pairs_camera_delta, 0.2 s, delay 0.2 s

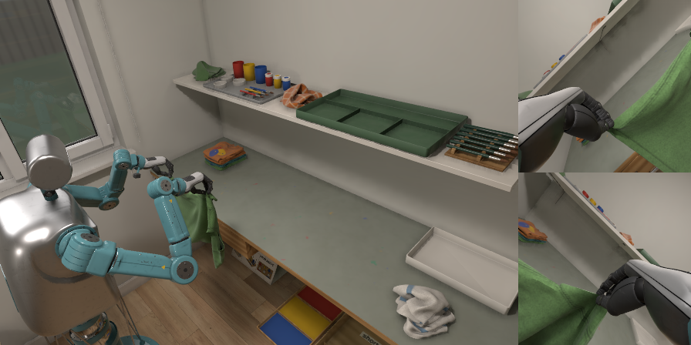R -208 75 1369, 39 55 74, 57 -77 28, 0, tips 16 45 122, 21 57 125, 3 53 123. L -411 15 1601, 36 66 66, -71 65 -27, 0, tips 13 -51 120, 22 -50 123, 5 -57 125. Base. Camera 1875, -9 -85 -52

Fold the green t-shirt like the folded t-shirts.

R: position x=+0 y=+0 z=+0 thumb thumb_x=+5 thumb_y=+32 thumb_z=-19 index index_x=-2 index_y=-27 index_z=-14 middle middle_x=+1 middle_y=-9 middle_z=-5 | L: position x=+0 y=+0 z=+0 thumb thumb_x=+7 thumb_y=-27 thumb_z=-17 index index_x=-2 index_y=+19 index_z=-11 middle middle_x=+0 middle_y=+14 middle_z=-8 | base forward=+15 left=+1 turn_left=+0.0
